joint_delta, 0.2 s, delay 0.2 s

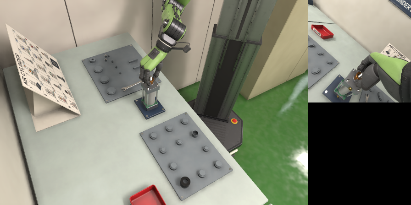R joints -7 30 120 -82 49, 432 -344 167, 4 -5 -100, 80 -60 6, 14, tips 15 32 123, 23 61 125, 6 60 125, -10 41 61. Torso joints 901. Base. Camera 1123 -170 881, -62 -14 -77, -26 97 3

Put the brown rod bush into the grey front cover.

R500500500499500507t500496500i500504500m500504500r500500500 B500500500
